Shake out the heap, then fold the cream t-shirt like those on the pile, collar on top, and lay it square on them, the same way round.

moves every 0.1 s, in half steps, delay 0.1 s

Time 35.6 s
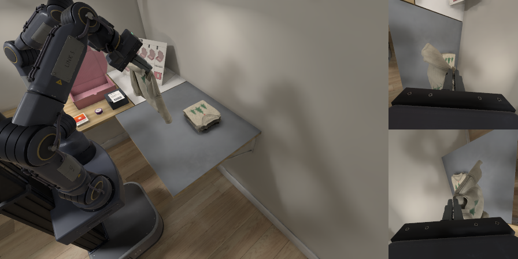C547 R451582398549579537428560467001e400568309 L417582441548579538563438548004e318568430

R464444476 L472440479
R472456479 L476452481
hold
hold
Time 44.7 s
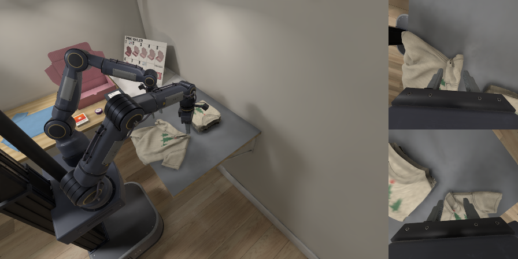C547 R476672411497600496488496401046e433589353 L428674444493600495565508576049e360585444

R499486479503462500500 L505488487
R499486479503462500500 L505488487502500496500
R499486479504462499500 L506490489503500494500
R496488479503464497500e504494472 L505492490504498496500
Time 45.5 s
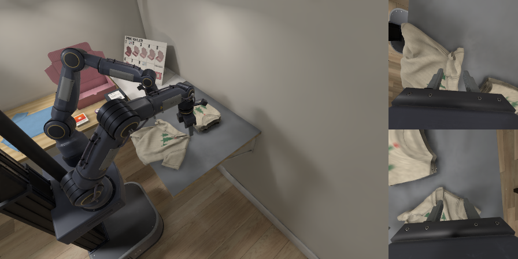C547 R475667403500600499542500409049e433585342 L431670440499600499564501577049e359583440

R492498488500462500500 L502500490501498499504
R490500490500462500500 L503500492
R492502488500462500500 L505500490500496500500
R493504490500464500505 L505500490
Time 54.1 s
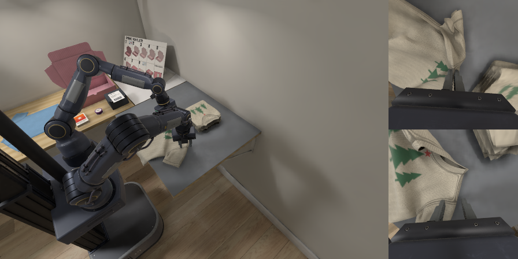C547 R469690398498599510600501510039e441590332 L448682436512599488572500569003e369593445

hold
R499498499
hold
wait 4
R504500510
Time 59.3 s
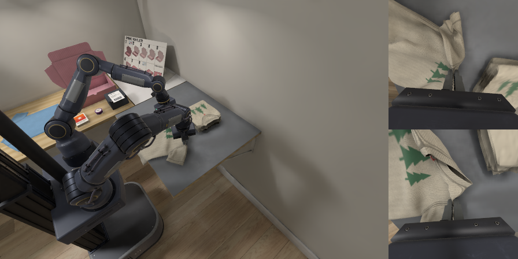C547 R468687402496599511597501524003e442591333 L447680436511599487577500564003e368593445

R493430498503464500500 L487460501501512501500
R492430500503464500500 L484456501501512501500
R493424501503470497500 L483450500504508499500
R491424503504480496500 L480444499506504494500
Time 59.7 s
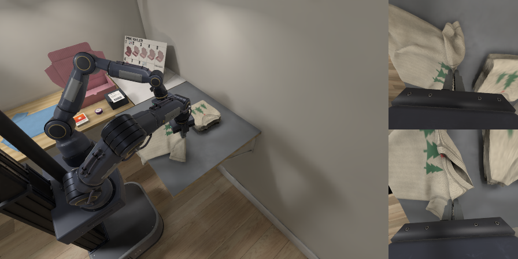C547 R468673402494599512588500548003e439588329 L445672437509599488582500557003e365590445

R486416502506486492500 L473428498507500493500
R480412499509492489500 L468414495507498490500
R472404496509494489500 L462402492509496489500
R468400495509494489500 L461396493509496489500
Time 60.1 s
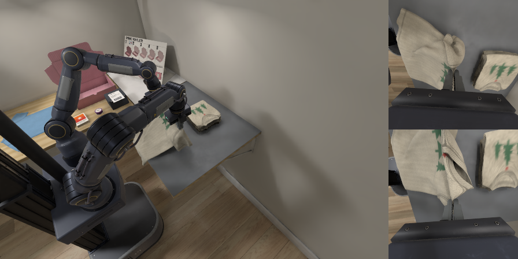C547 R465657402497599515582493557003e433582324 L441658436514599492582493557003e356583442

R466396496507494487500 L461390493509494489500
R468398498507496487500 L462392495507496487500
R470398501509498486500 L467396501509496486500
R476402504510498485500 L473402504512498483500
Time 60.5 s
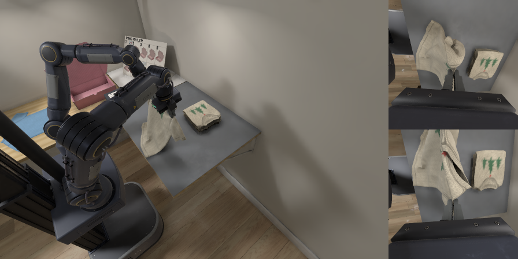C547 R459636401505598521579483559003e422576318 L433636435522597499579482559003e341574438

R480402505513498482500 L479402504513498482500
R483400502516498479500 L477402502515500481500
R480398502516500479500 L479400504516500479500
R482402504516500479500 L480402502516500479500
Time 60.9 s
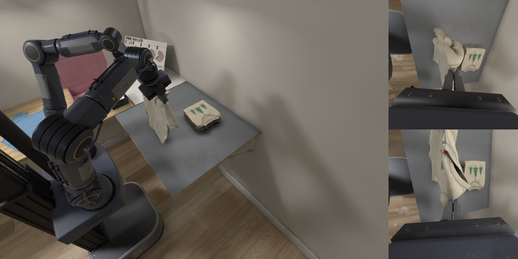C547 R455615402517594530575468558003e414572313 L428615436534594508575468557003e330570434

R484408507515500481500 L484404504516500479500
R487416507513500482500 L487414501513500482500
R491434505510500488500 L491434503510500488500
R494452503507500490500 L496454504507500490500
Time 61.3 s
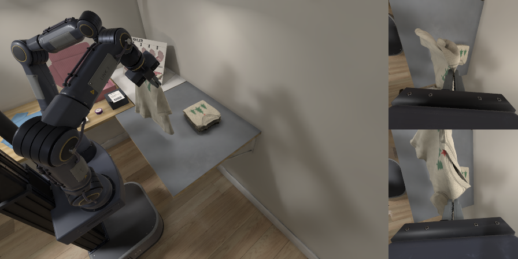C547 R452596403529587540570452554003e408570311 L425596436547587517570452553003e323569431

R497476500 L497478503
hold
R499498499501500499500
hold
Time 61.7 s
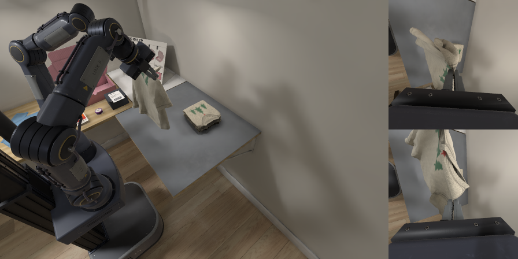C547 R451590404533585542568448552003e408570311 L424590437550584520568447551003e321568431

L497498500
L497496500
R499468499 L499468499
R501430499 L497432497
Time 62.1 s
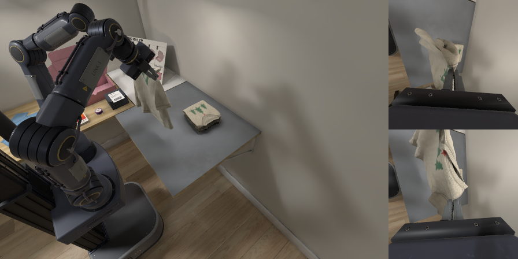C547 R451590404533584543567447552003e407570310 L424590437550584520568447551003e321568431

R514486509 L513488507
R528602523 L533600524
R510582510 L515580513
R468440478 L467436476501500499500
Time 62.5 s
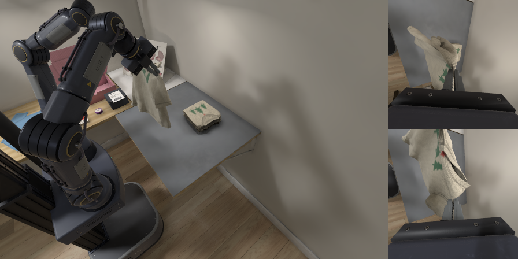C547 R454591406533584543567447552003e410570313 L427591439550584520568447551003e325569432

R461408474 L460406472
R510544510 L511546509
R539598532 L539606532
R503482503e515504510 L500494503
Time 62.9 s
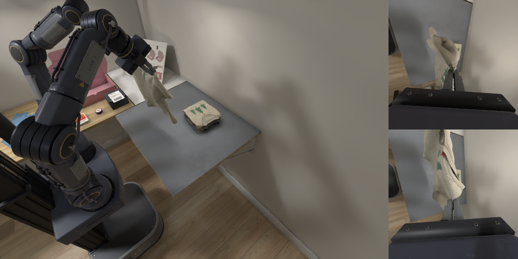C547 R451588404533584543567447552003e409570312 L425588437551583521567446551003e323568431

R464390474 L461400474
R490490493 L487494493
R535620528 L535618528
R525588518 L523584522
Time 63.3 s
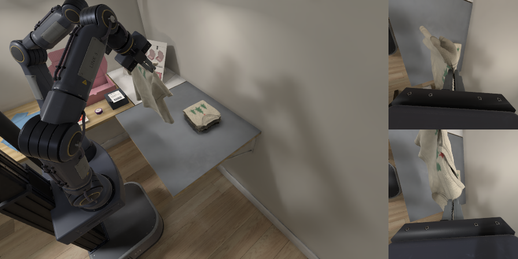C547 R451584404533584543567447551003e410571313 L424586437551583521567446551003e323568431

R481478485 L482474487
R465440475 L467438474
R483474488 L483474488
hold
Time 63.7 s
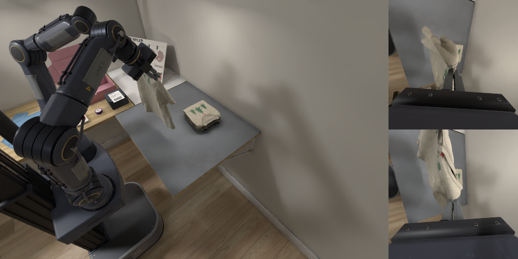C547 R451590404533584543567447551003e408570311 L424591437551583521567446551003e321568431

hold
R499500499
hold
hold
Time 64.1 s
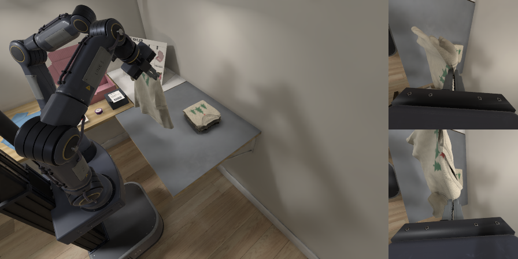C547 R452590405533584543567447552003e409570311 L425591438550584521567447551003e322568431

hold
hold
hold
hold
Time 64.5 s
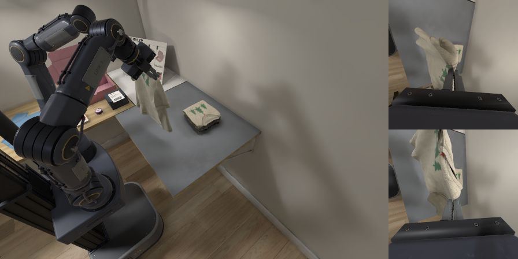C547 R452590405533584543567447552003e409570311 L425591438550584521567447551003e322568431

hold
hold
hold
hold
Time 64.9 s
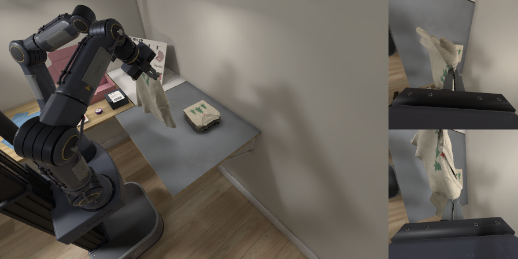C547 R452590405533584543567447552003e409570311 L425591438550584521567447551003e322568431

hold
hold
hold
hold
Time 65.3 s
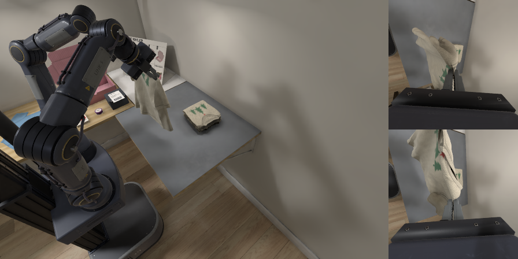C547 R452590405533584543567447552003e409570311 L425591438550584521567447551003e322568431

hold
hold
hold
hold
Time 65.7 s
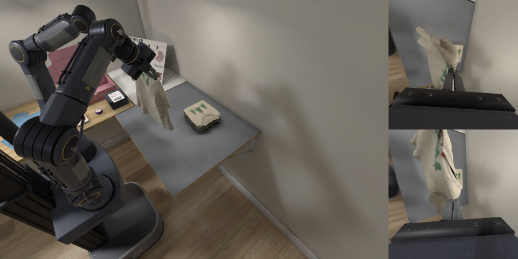C547 R452590405533584543567447552003e409570311 L425591438550584521567447551003e322568431

hold
hold
hold
hold
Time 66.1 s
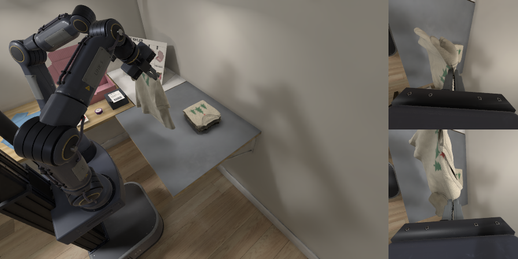C547 R452590405533584543567447552003e409570311 L425591438550584521567447551003e322568431

hold
hold
hold
hold
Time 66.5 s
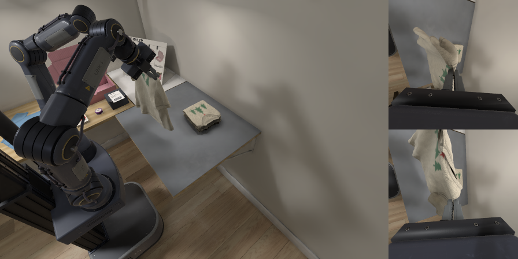C547 R452590405533584543567447552003e409570311 L425591438550584521567447551003e322568431

hold
hold
hold
hold
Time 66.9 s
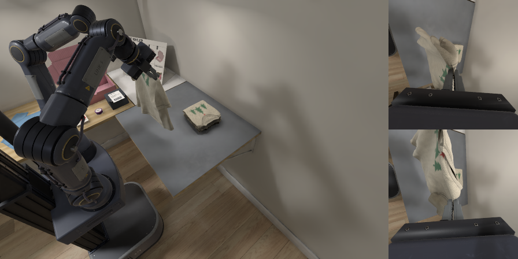C547 R452590405533584543567447552003e409570311 L425591438550584521567447551003e322568431

hold
hold
hold
hold
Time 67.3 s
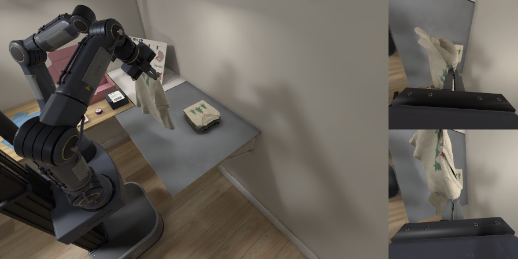C547 R452590405533584543567447552003e409570311 L425591438550584521567447551003e322568431

hold
R495500491500506500500 L506500497501506499500
R493502484500514503500 L514500498502514496500
R491504476501522504500 L526504498503522494500
R489508471501528504500 L533506497503528494500
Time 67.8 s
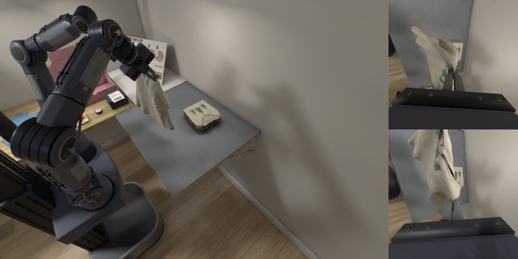C547 R451591403534585541571448547003e408570310 L427592437553583518570445546003e322569431

R488512467501534504500 L540510493504532493500
R488514467500536506500 L545510493503534492500
R490514466500538506500 L548512490505536490500
R491514467501538507500 L548514487506536492500
